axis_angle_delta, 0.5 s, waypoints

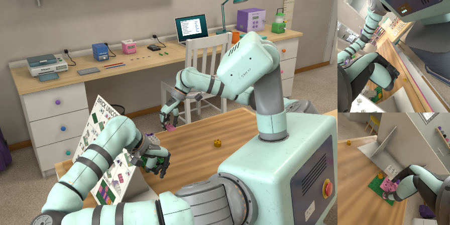R 581 -190 162, -1 1 -100, 34 94 1, 17, tips 13 17 104, 13 57 106, 5 36 57. L 349 99 211, -1 -2 -100, 26 97 -3, 0, tips 18 -37 67, 15 -40 105, 5 -37 63. Base. Camera -204 643 797, 61 -65 -45, -74 -67 -4

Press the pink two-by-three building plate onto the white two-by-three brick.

right position: 2.9 7.0 0.6; rotation: 0.84 -0.28 0.46 0.7; gripper: 0.2; thumb: 0.0 0.6 -0.1; index: 0.0 -0.5 -0.1; middle: 0.0 0.0 0.0
left position: 0.0 0.1 0.0; rotation: -0.98 0.14 0.14 0.1; thumb: 0.1 0.0 0.0; index: 0.0 0.0 0.1; middle: 0.0 0.0 0.0
base: 0.0 0.0 0.0
